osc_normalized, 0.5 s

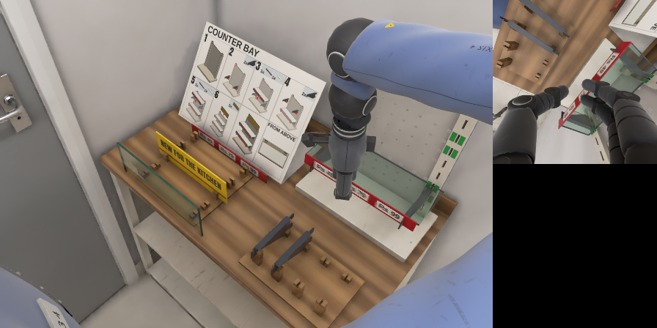R 733 -91 215, 17 -3 -99, 87 48 13, 21, tips 0 -22 177, 15 21 178, -15 21 178. Camera 152 -312 934, 50 43 -75, 65 -76 0

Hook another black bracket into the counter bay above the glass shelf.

[-0.237, 0.048, -0.126, -0.092, -0.075, 0.550, 0.71, 0.000, 0.000, 0.000, 0.000, 0.000, 0.000, 0.000, 0.000, 0.000]
